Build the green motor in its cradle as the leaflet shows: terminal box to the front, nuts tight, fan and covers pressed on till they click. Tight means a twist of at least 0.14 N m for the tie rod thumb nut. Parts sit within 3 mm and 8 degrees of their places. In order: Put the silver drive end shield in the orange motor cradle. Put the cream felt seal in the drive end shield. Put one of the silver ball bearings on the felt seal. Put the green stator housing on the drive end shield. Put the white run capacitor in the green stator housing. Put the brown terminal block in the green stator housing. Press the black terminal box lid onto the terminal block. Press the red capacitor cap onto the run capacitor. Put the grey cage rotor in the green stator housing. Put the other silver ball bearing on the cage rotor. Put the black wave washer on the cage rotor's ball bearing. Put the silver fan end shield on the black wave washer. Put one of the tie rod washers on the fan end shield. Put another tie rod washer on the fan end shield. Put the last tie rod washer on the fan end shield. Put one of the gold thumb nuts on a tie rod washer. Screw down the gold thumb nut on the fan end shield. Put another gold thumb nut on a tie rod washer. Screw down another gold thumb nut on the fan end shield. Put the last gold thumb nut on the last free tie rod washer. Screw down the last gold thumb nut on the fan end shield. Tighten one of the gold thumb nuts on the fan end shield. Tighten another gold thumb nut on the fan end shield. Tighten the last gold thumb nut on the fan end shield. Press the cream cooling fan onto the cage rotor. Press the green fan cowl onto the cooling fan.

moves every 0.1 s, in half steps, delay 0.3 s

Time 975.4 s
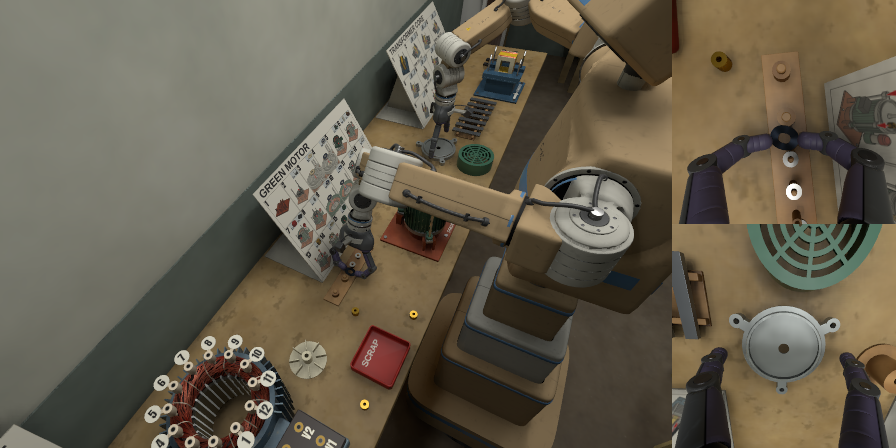C550 R567707510500600500451500413126t500425646i500574647e611605517 L490716390480593470416500555025t500522629i500480629e514615371

L502494496t500497500
L500490494i500505499e502492504
L500488494i500505498
L500488492
L500488490t500497499i500506498
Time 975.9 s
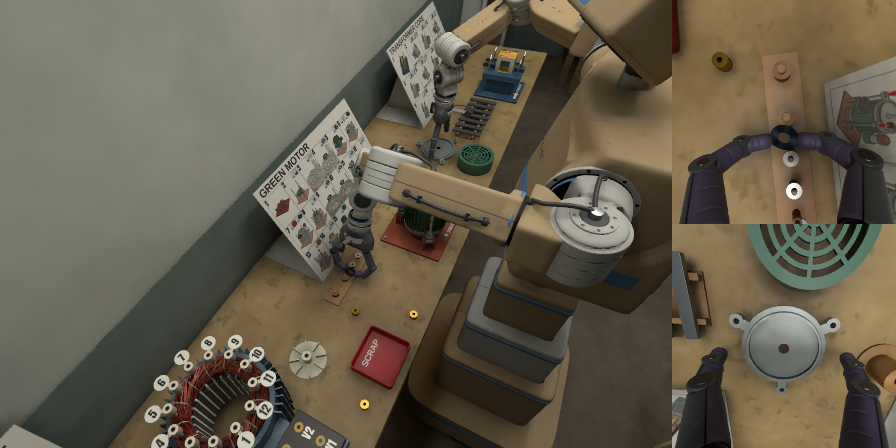C550 R567707510501600500451500413126t500425646i500574647e611605517 L490715390480594470416500555024t500521630i500480631e514614371

L498484492i500505498
L500482494
L502480494
L500480496
L500482498
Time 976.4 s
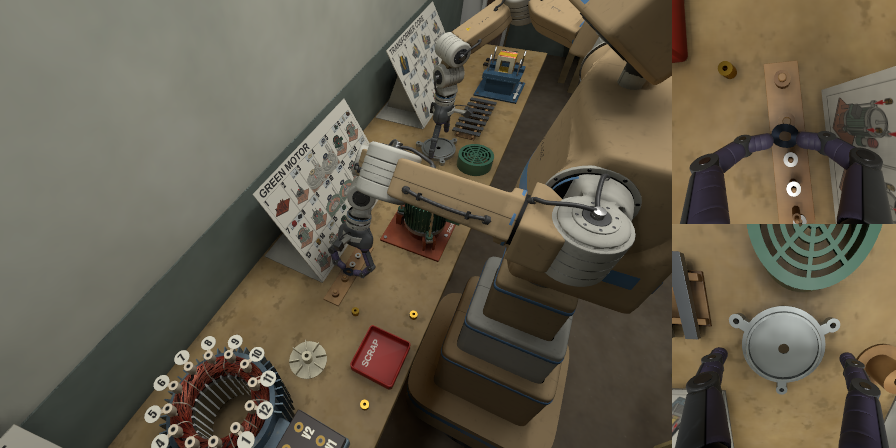C550 R567707510501600500451500413126t500425646i500574647e611605517 L490712389480594471416499555023t500521630i500481630e513612370

hold
hold
hold
hold
L504490498504498498500
